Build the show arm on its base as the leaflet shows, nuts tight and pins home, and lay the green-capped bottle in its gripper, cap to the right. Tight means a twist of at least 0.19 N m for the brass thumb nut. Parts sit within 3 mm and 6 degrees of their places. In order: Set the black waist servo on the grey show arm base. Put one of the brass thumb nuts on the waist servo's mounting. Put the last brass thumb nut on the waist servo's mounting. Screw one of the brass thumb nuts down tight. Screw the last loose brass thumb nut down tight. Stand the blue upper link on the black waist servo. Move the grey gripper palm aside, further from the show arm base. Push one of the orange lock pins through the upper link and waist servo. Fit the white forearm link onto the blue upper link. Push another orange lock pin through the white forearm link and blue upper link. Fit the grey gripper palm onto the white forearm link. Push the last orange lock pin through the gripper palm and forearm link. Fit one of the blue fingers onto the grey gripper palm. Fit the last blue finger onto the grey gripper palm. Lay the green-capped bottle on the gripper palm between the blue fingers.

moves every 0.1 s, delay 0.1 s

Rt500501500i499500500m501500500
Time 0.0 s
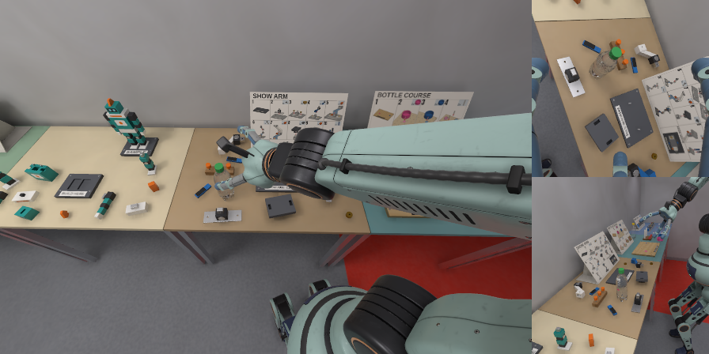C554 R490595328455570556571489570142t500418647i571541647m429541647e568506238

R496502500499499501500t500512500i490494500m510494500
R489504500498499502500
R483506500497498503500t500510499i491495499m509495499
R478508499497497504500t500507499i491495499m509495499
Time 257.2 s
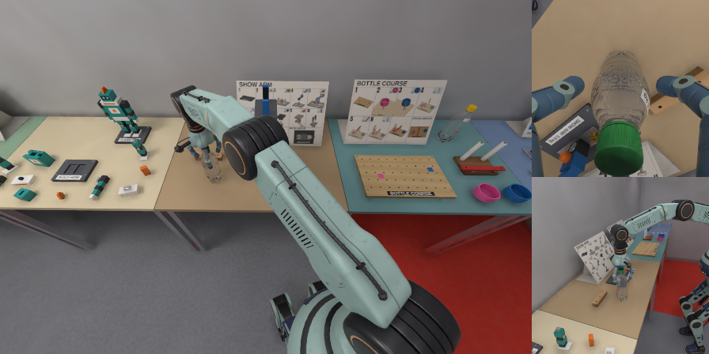C554 R444657384501600500468501595078t500453647i541524647m459524647e497574320

R500508500t500505500i496497500m505498500
R500503500t500505500i496497500m505498500
Rt500505500i496497500m505498500
Rt500505500i495498500m504497500
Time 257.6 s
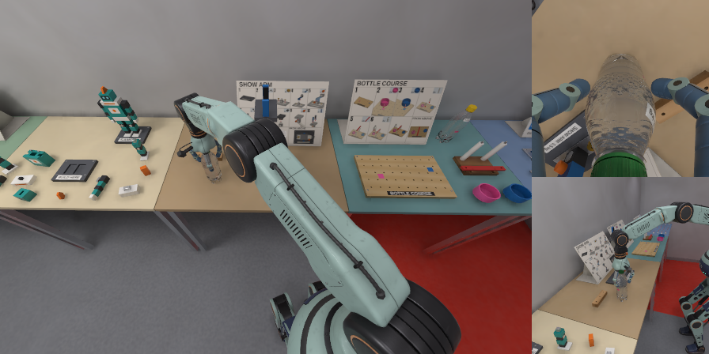C554 R444661385501600500468500595067t500459647i536521647m464521647e496576320

Rt500500499i499500500m505497500
Rt500502499i498499499m501499499
Rt500513496i484491495m515492495
Rt500525492i471483488m527484488
Rt500532488i463478481m536479481
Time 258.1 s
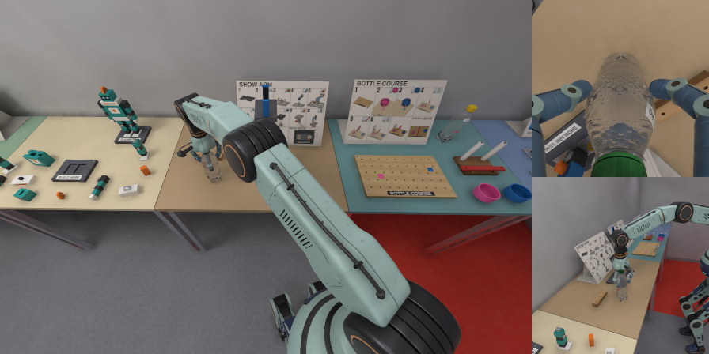C554 R444661385501600500468500595062t500461646i535520646m468519646e496576320

hold
Ri465479482m534480482
R500497500
R503486501499501501500t500529489
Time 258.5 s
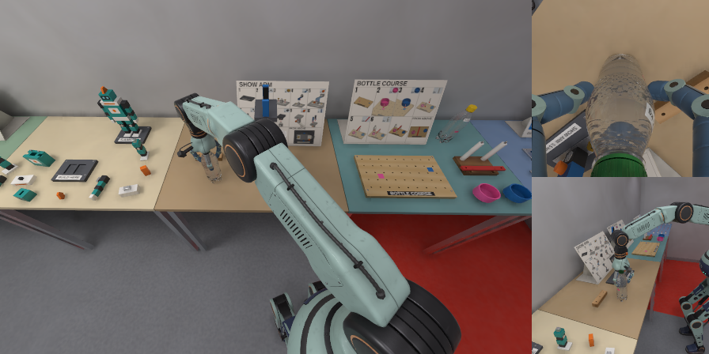C554 R444662385501600500468500595058t500463646i533519646m470518646e496576320

R507472501497501503500
R515459502492502506500
R523453503488503510500
R527451505486503513500
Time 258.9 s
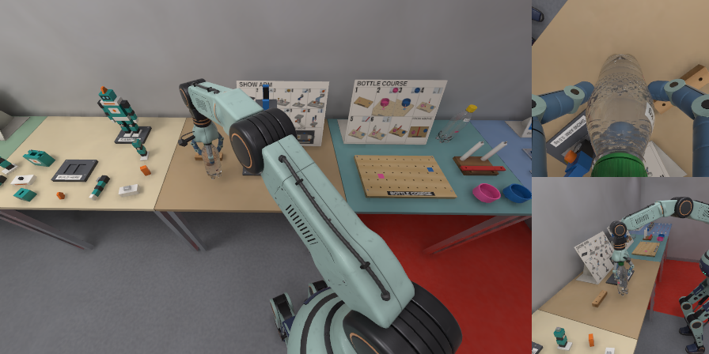C554 R448649385494599492471506595058t500463646i533519646m470519646e500570321

R528450504486501515500
R526449503487500517500
R524450503489500518500
R523448503491499518500
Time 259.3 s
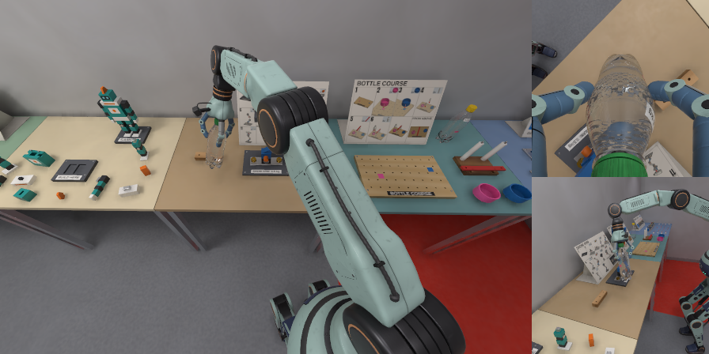C555 R458628386472592474469517594058t500463646i533519646m469519646e513562325

R522449502493498518500
R523449501494497518500i465478482m533479482
R524450502496497519500
R527458504498496523500
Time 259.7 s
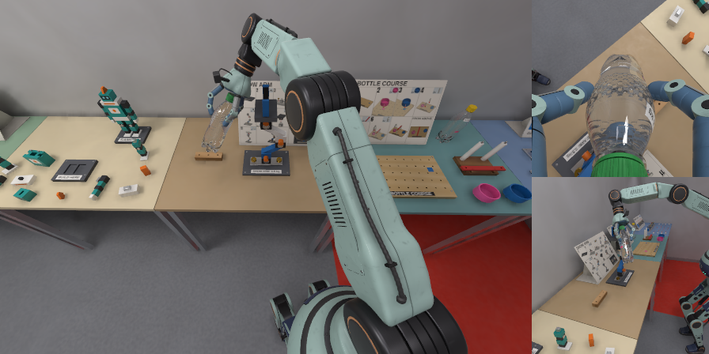C555 R468606387450579464462517591058t500463646i533519646m469518646e525555327

R531467506500496528500
R534479511502499530500
R537486516505502531500i467477482m534480482
R539489519509505531500
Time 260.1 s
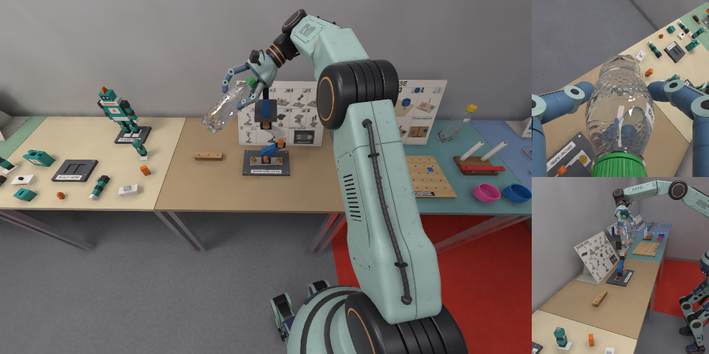C554 R480593391424554464456498590058t500463646i532519646m469518646e538551328

R541488520511508529500
R544487521513511527500
R545487521514513524500
R545491520514514521500
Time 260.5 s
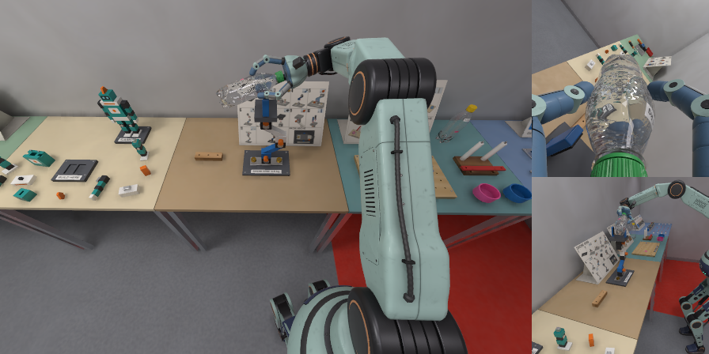C555 R498587400404522482475466591058t500463646i532519646m469518646e552550328

R540497516512514516500
R527506511508510510500
R514512505505505506500
R505510502
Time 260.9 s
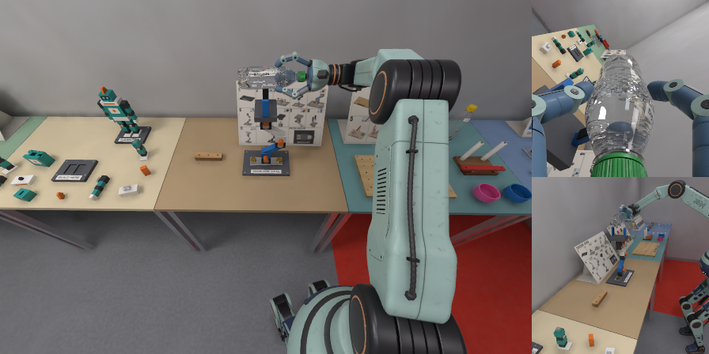C554 R512586407400504500498451587057t500463646i532519646m469518646e561550328

hold
hold
hold
hold
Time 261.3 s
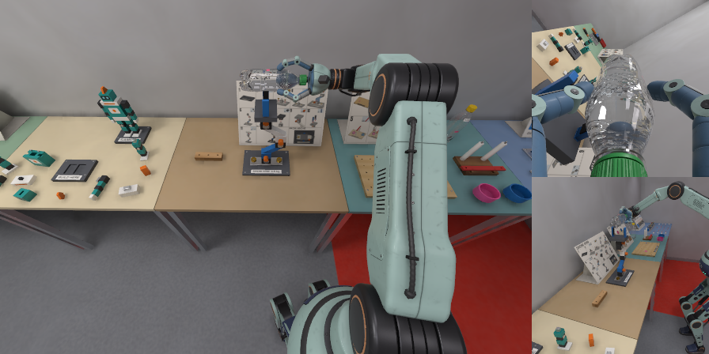C554 R513589408400502501500449586057t500463646i532519646m469518646e562552329

hold
R499504500
R499509500
R499511501
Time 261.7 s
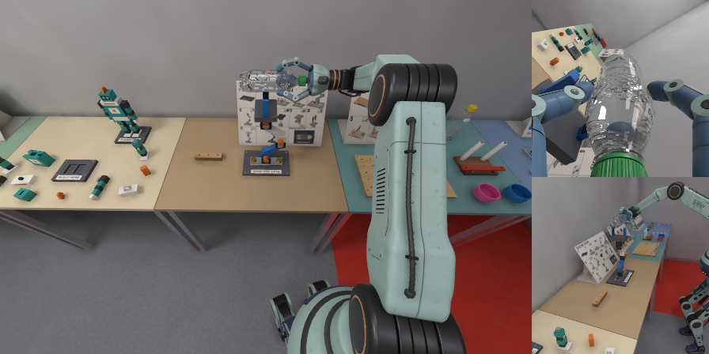C554 R513590408400502501500449586057t500463646i532519646m469518646e562552329

R499511501i467476482
R499511501
R499510501500499500500
R499506500
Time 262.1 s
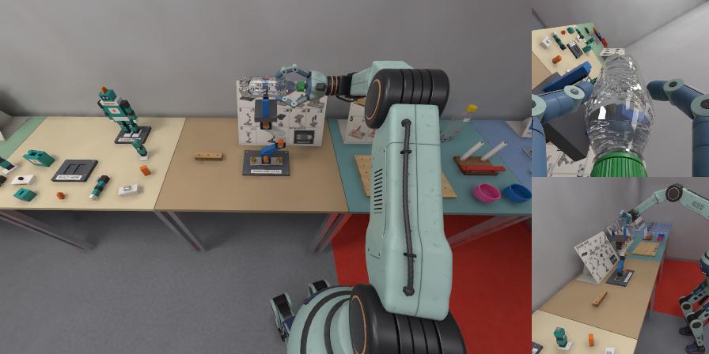C555 R512595408400502501500449586057t500463646i533518646m469518646e562555331

hold
hold
hold
hold
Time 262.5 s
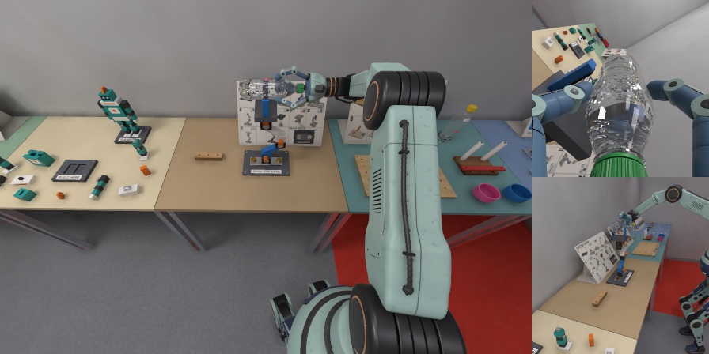C555 R512596408400503500499449586057t500463646i533518646m469518646e562556331

R501500500
R500502500
R500504500
R500504500
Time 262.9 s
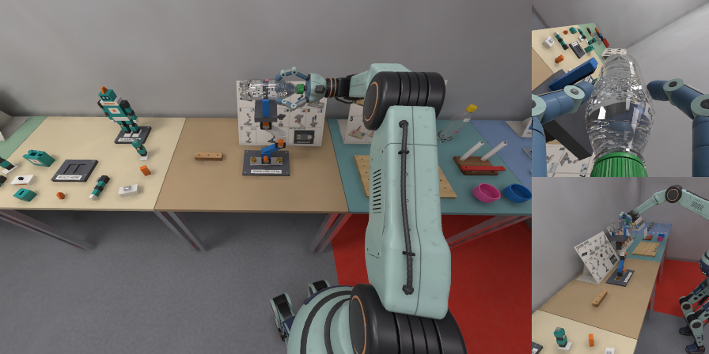C555 R512597408400503500499449586057t500463646i533518646m469518646e562556332

R500504500
R500504499
R500505499
R500505500
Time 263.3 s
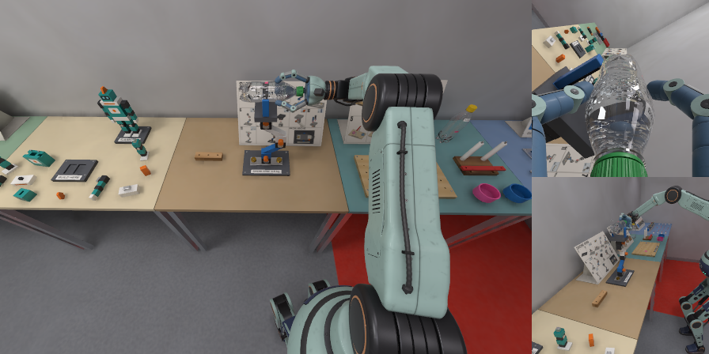C555 R512599408400503500499449586057t500463646i533518646m469518646e562558332

R500505500
R500504500
R500504499
R500504499
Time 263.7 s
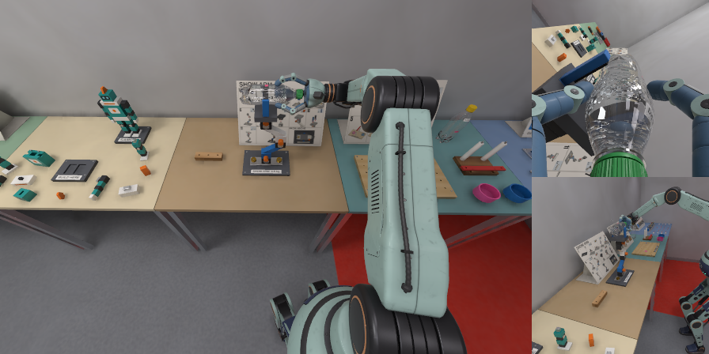C555 R512602408400503500499449586057t500463646i533518646m469518646e562559333

R500504500
R501504500
R501505500
R500505499
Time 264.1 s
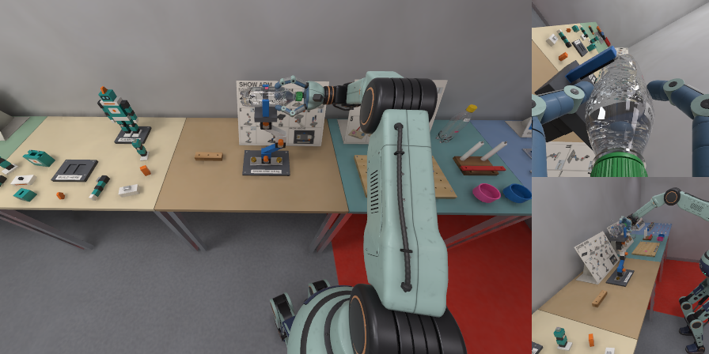C555 R512604408400503500499449586057t500463646i533518646m469518646e562560333

R500504499
R500504500m533479483
R500505500
R500505500
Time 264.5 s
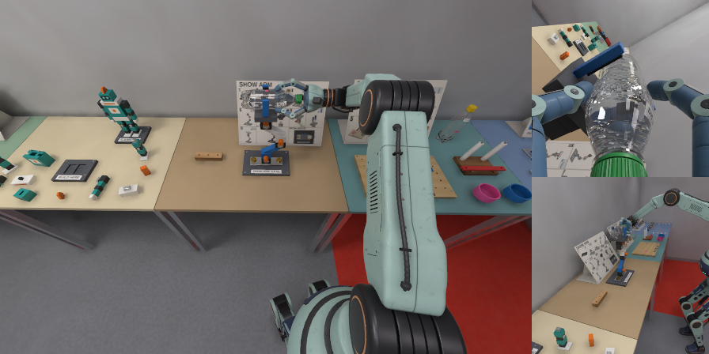C555 R512607408400503500499449586057t500463646i533518646m469518646e562562334

R500499500
hold
Rm531478483
hold
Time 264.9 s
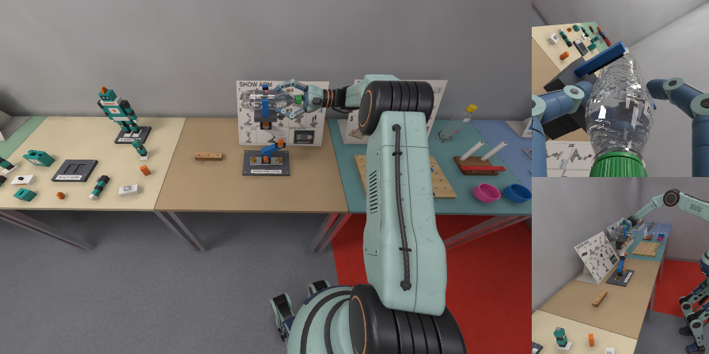C555 R512607409400503500499449586057t500463646i534517646m470518646e562562334

hold
hold
Rt500528490i467479483m530479484
R500500499t500514496i483489494m515489494
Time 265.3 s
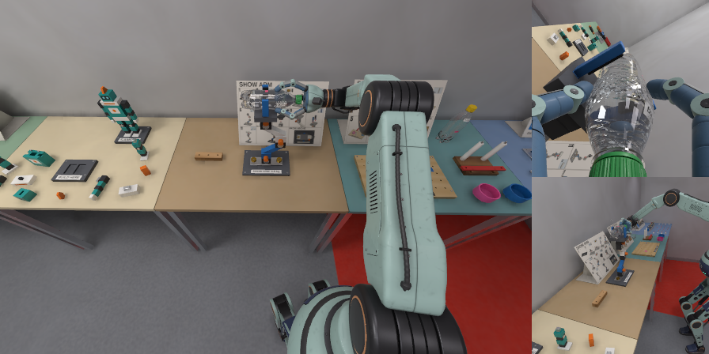C555 R512607409400503500499449586057t500462646i534517646m470518646e562562334

Rt500499500i500500501m500500501
Rt500498500i502501500m498501500
Rt500497500i503502500m497502500
Rt500490500i509506500m489506500
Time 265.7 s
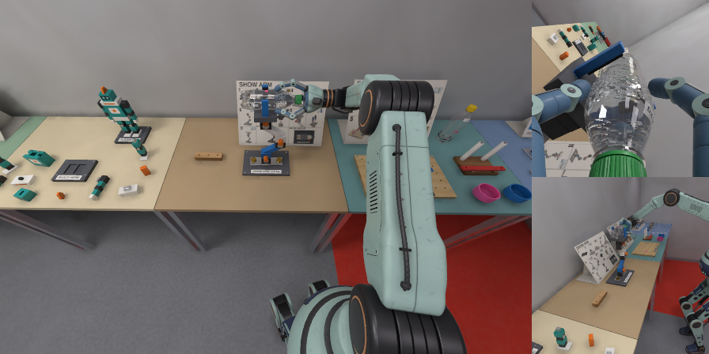C554 R512607408400502500499449586063t500459646i536519647m468519646e562562334

Rt500488500i510507500m486507500
Rt500493500i506505500m491505500
hold
hold
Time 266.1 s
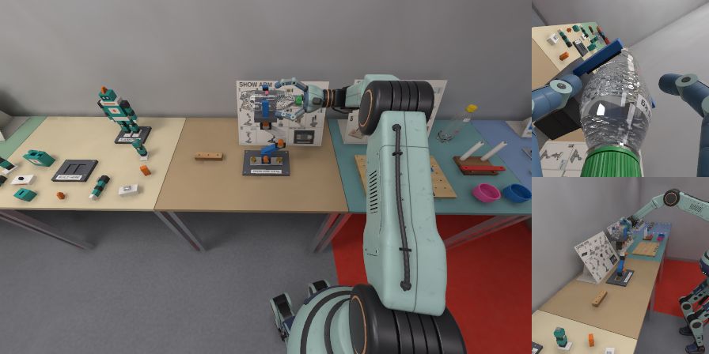C554 R512607408400502500499449586085t500449646i544525647m456525646e562562334

hold
hold
hold
R507500500
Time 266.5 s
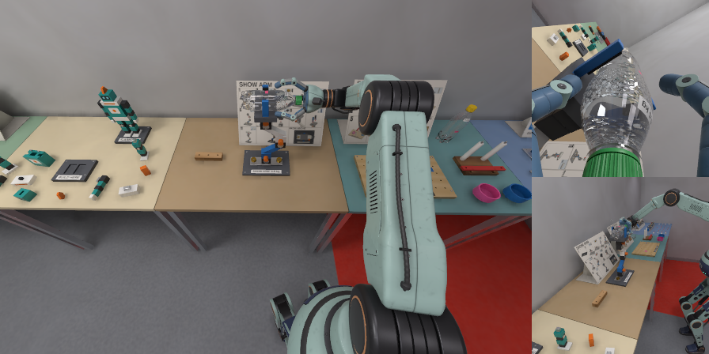C554 R512607408400502500499449586085t500450646i544525647m456526646e562562334

R517500500
R527500500
R534500500
R541500500
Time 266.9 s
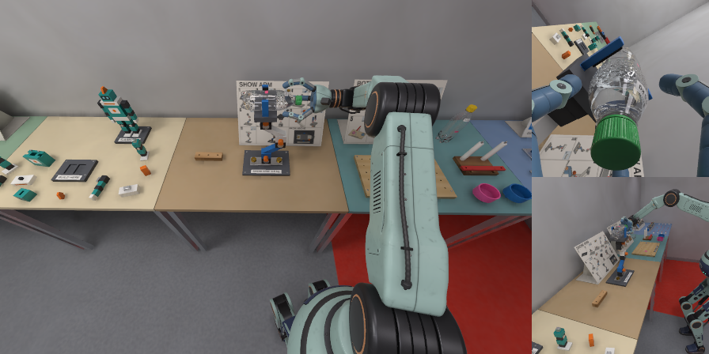C554 R520607408400502500499449586086t500449646i544525647m456526646e565563334

R546500499
R549500499
R550500499
R546500499
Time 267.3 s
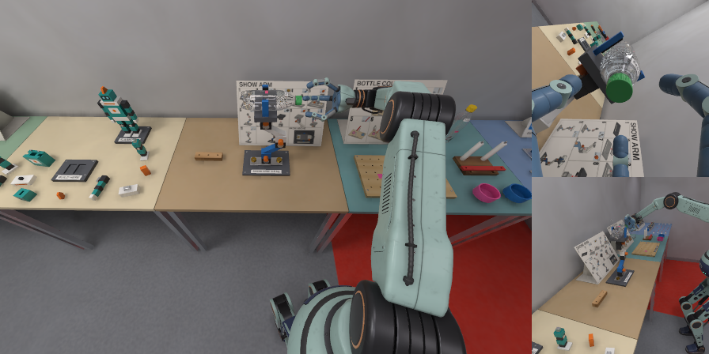C554 R541607408400503500499449586086t500449646i544525647m456526646e575568334

R541500500500500500500
R528500500
R512500500
hold
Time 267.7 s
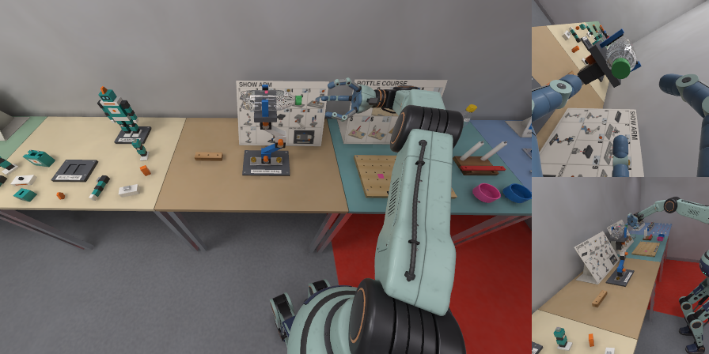C554 R556607408400503500499449586086t500449646i544525647m456526646e585576333

hold
R500501498t500501500i499500500m501499500
R499505489503503499500t500505500i496498500m504497500
R497508479506507498500
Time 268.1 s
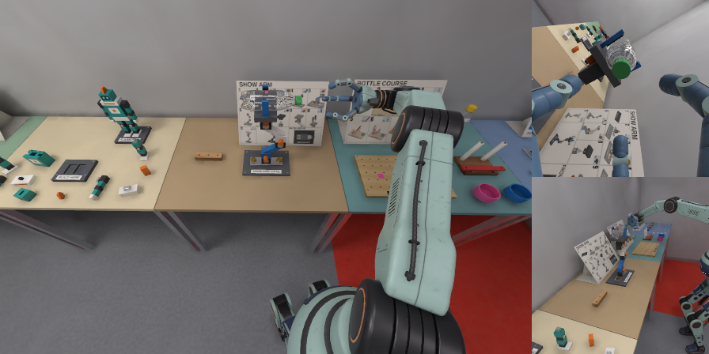C555 R556607407400503501499449586085t500450646i544525647m456525646e585576333

R494510471508509498500t500505500i496498500m504497500
R491512469509510497500t500505500i496497500m504498500
R487513470509510497500t500505500i496497500m504498500
R483512472509509497500t500505500i496497500m504498500
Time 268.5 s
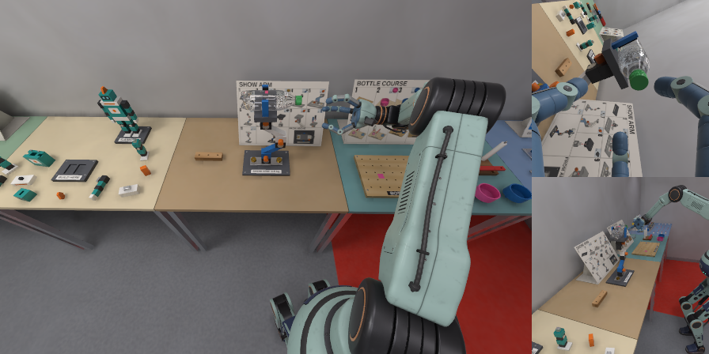C554 R553612396401504516510438578072t500457646i539522647m461522646e583557327

R480512474509509496500t500505500i495498500m504498500
R477511476509509496500t500505500i495498500m504498500
R475511478509510497500t500505500i495498500m504498500
R473511480509510497500t500505500i495497500m504497500
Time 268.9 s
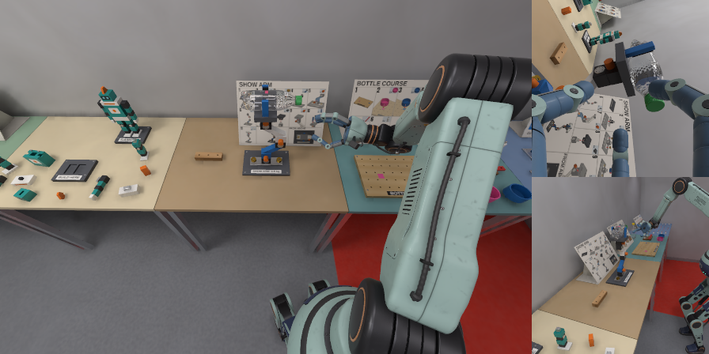C554 R545617386405505530517429568062t500462646i534520647m465520647e578545321

R471510483509510497500t500505500i495497500m504497500
R470509486509509497500t500505500i495497500m504497500
R469509488509509497500t500505500i495497500m504498500
R469508491510510497500t500504500i495497500m504498500
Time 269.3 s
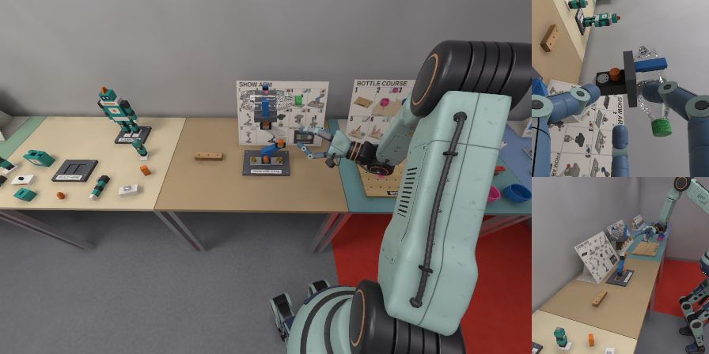C554 R532621378411503546525418552048t500469646i528516647m471517647e571540320

R469507494510510498500t500504500i495497500m504498500
R469507496509510498500t500504500i495497500m504498500
R469507499509510498500t500504500i495497500m504498500
R470505502509511498500t500504500i495497500m504498500
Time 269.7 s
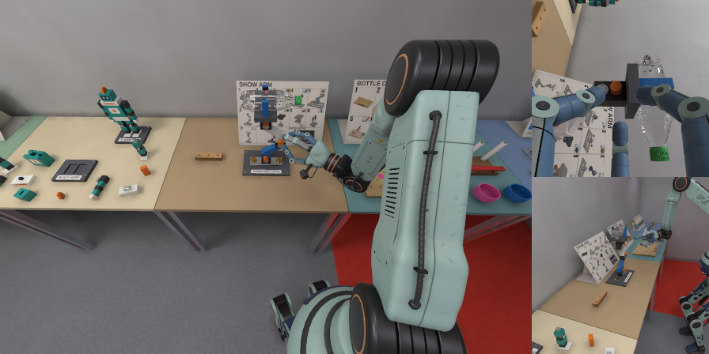C554 R520624376419499558528412537038t500474646i523513647m475515647e562541322

R472504506509511497500t500504500i495497500m504498500
R473504509509510497500t500504500i495497500m504498500
R476504511509510498500t500504500i495497500m504498500
R480502512508509498500t500504500i495497499m504497500
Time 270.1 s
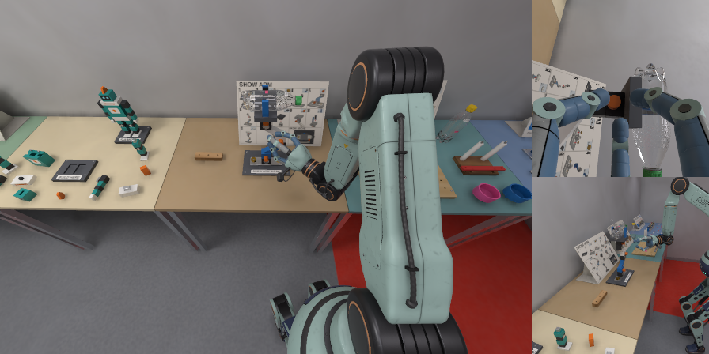C554 R506626380430492570529406518026t500480646i516509647m480512647e549544325

R485501512506507498500t500504500i495497499m504497500
R490501511505506499500t500504500i495497500m504497500
R495501506t500504500m504498500
R498500502501501500500t500504500i496498500m505498500
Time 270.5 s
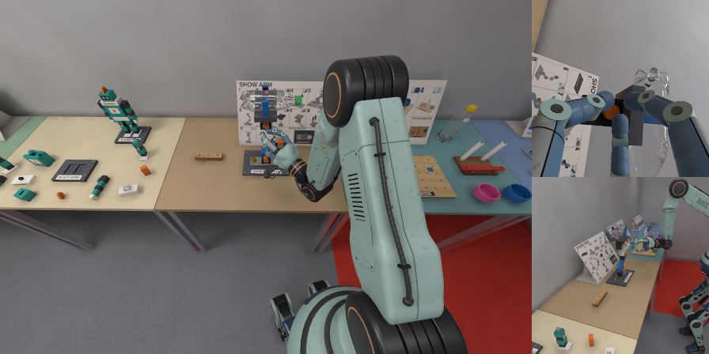C554 R501627385437487576528404507014t500485646i511506647m484509647e540548327

R500499500t500504500i495497500m505498500
Rt500504500i495497500m505497500
Rt500504500i496497500m505497500
Rt500504500m505497499
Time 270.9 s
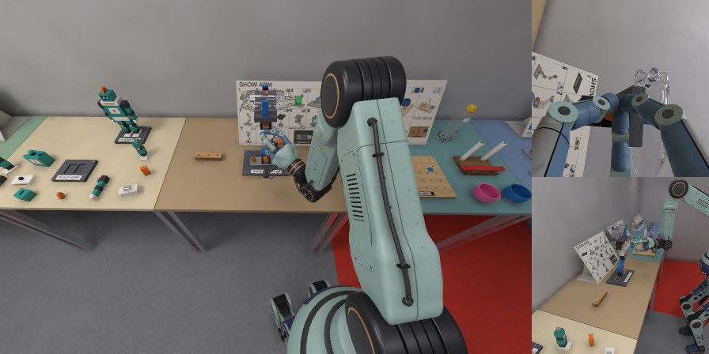C554 R500626385437486576528404506003t500490646i506503647m490506647e539549327

Rt500505500i498499499m505497500
hold
Rt500504498i493496496m506497497
Rt500505497m506496496
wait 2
R500500505m506497497
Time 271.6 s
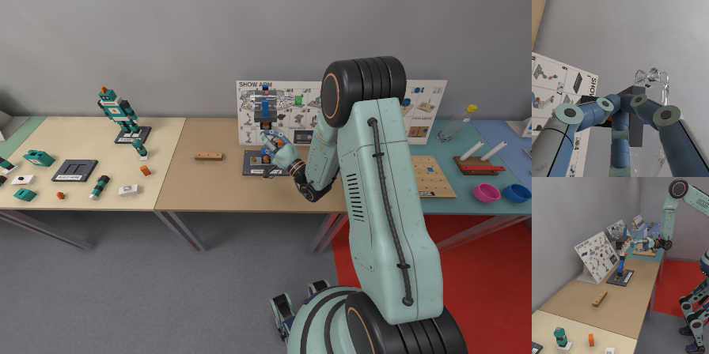C554 R500626385437486576528404506000t500492647i505504648m493504647e539549327

R501500510
R501500513
R501500513
R500499512
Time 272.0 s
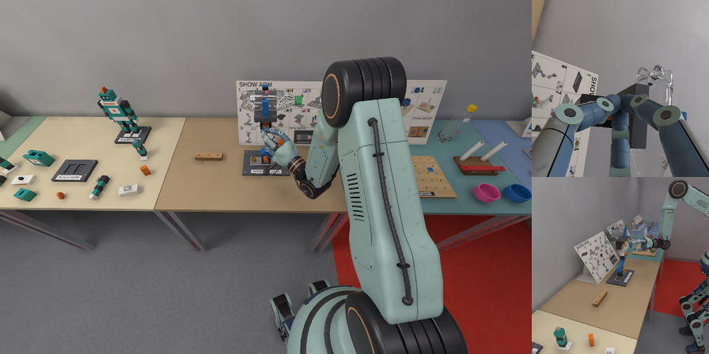C554 R501626388437486576528404506000t500492647i505504648m493504647e540549327

R500500511t500504498i494496496m505497497
R500500507
hold
Ri494497497
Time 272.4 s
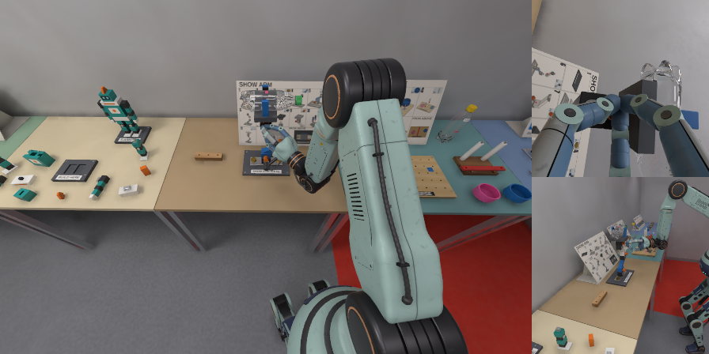C554 R501626393437486576528404506000t500492647i505504647m493504647e540550328

R500500500
hold
R500500502
R500500503
R500500504
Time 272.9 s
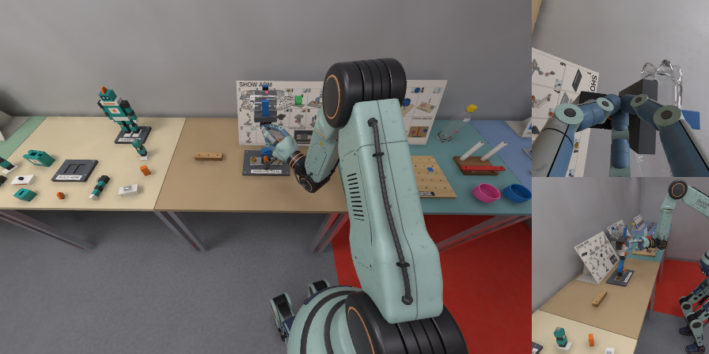C554 R501626393437486576528404506000t500492647i505504648m493504647e540550328

R500500504t500503498
R500500504
R500500504
R500500504i495497497m504497497
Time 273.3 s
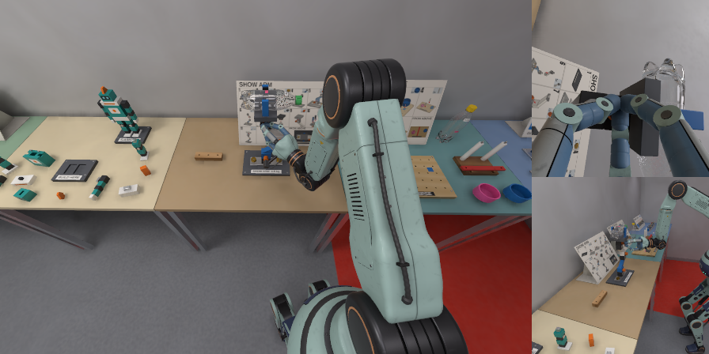C554 R501626395437486576528404506000t500492647i505504648m493504647e541550328

R500500504
R500500504
R500501504
R500501504
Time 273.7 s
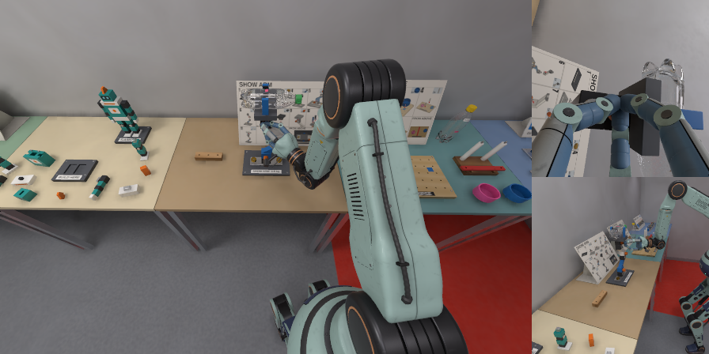C554 R501626396437486576529404506000t500492647i506503648m494504646e541550328

hold
Rm502497498
R500501501
Ri495497496
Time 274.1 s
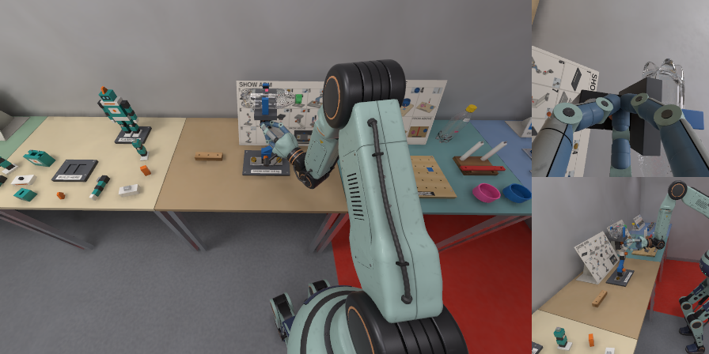C554 R501626397437486576528404506000t500492647i506504648m495504645e541551328

Rm501497499
R500500501i495497497
Ri495497497
hold
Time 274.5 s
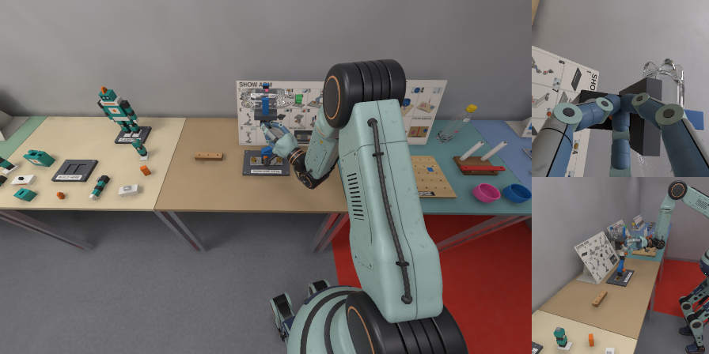C554 R501626397437486576528404506000t500492647i507504647m494504645e541550328

R500501501
R500501495
R501501487
R502501477
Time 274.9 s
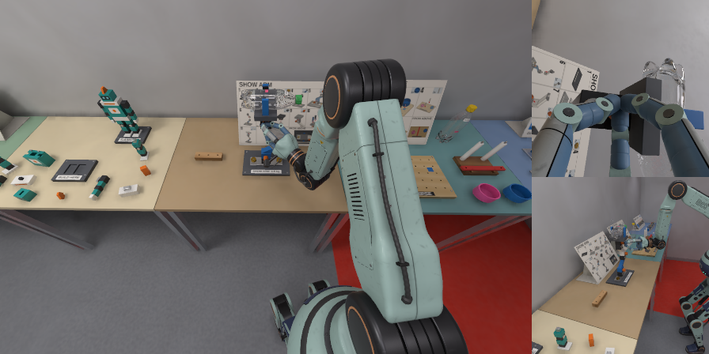C554 R501626395437486576528404506000t500492647i506504647m493503646e541550328

R504501470
R504500478
R502500492
hold
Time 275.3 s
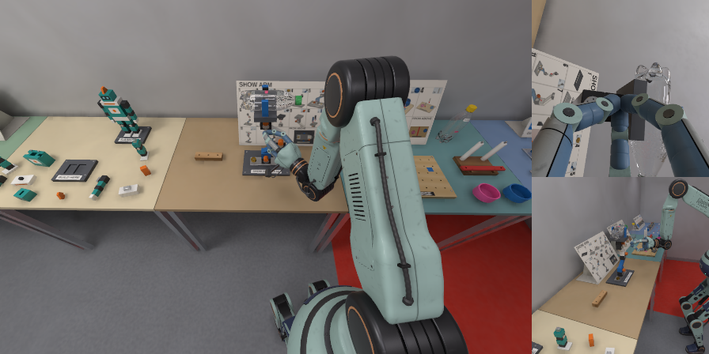C554 R502627385437487576528404507000t500492647i506504647m493503646e541549327

hold
hold
R505500485i497497497m502498498
R511501470t500493500i506503500m493503500
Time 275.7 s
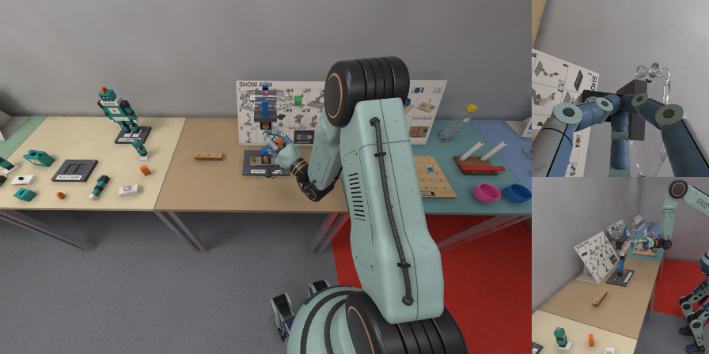C554 R503627385437486576528404506000t500492647i506504647m493503646e541549327

R516502465t500478501i521512501m479511501
R518504468t500469500i529516501m472515501
R516504474i524514500m477513500
R514503480501500501500t500487499i514508499m488508500
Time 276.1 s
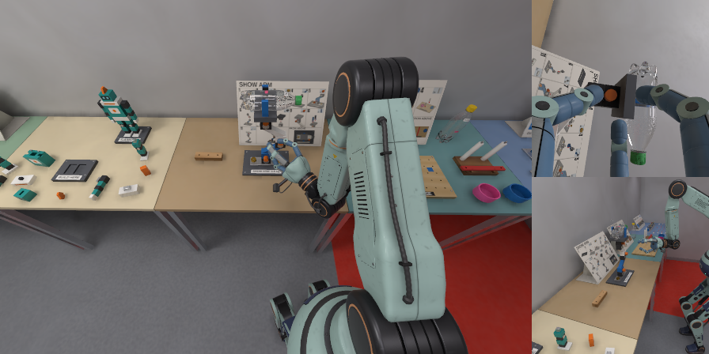C554 R510628371437487577528404507048t500467647i527516648m472514647e545549328

R508501489t500496500
R503501496i501501500
hold
hold
